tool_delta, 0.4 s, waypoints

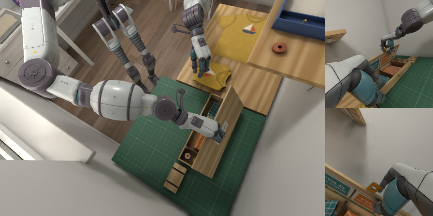R 104 670 107, 38 90 -22, 78 -44 -45, 16, tips 21 32 153, 23 83 155, 9 54 93. L 63 687 430, -12 90 -41, -48 31 82, 10, tips 21 -37 154, 23 -79 155, 9 -54 93. Base. Camera 1666, -16 93 33, 99 17 0

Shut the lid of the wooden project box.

R499445508476501500499t500501500i499500500m500500500 L500500500500500500501t500500500i500500500m500500500 B500500500
